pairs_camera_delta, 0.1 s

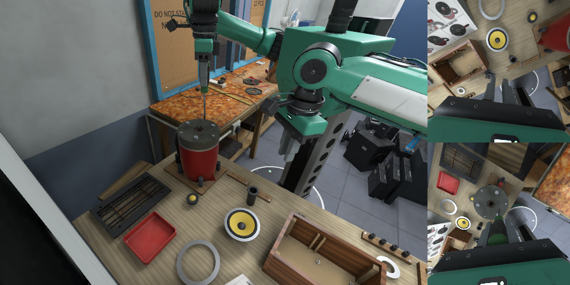R -31 -196 608, -4 79 61, -2 -61 79, 29. L 178 27 476, -4 79 61, -26 -60 76, 15. Base. Camera 602, 4 -79 -61

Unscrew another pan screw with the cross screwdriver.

R: position x=+3 y=+5 z=-7 rotation rx=-0.8 ry=+20.6 rz=+15.8 grip=-29 | L: position x=+0 y=+0 z=+0 | base forward=+0 left=+0 turn_left=+0.0
